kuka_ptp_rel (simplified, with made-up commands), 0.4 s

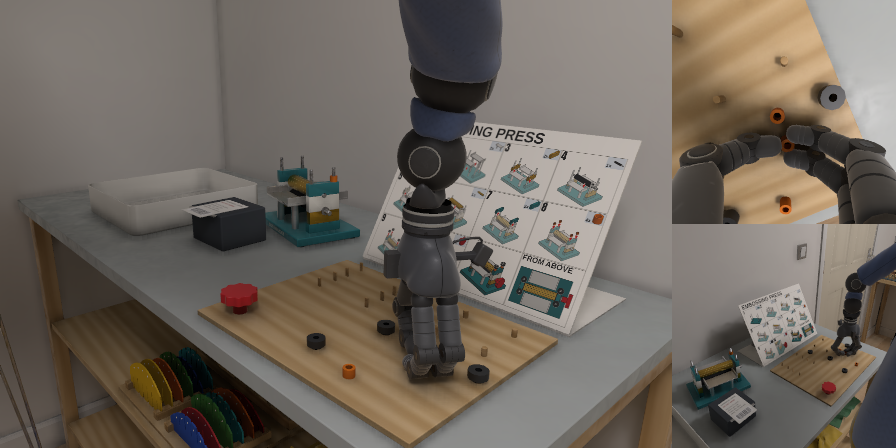R joints 78 65 -123 100 -48 -11 -122, 574 -541 11, -1 0 -100, -44 -90 0, 3, tips 0 -14 158, 15 12 160, -15 11 160. Torso joints 926. Base. Camera 107 -975 389, 58 76 -29, 79 -61 0

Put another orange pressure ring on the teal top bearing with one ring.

PTP_REL {A1 2.57, A2 0.98, A3 -0.26, A4 2.30, A5 -2.21, A6 -0.05, A7 1.18}
GRIP(0.0)
SET_index({index_x 0.0, index_y -1.1, index_z -0.3})
SET_middle({middle_x 0.0, middle_y -1.6, middle_z -0.5})
SET_torso({t1 4.3})
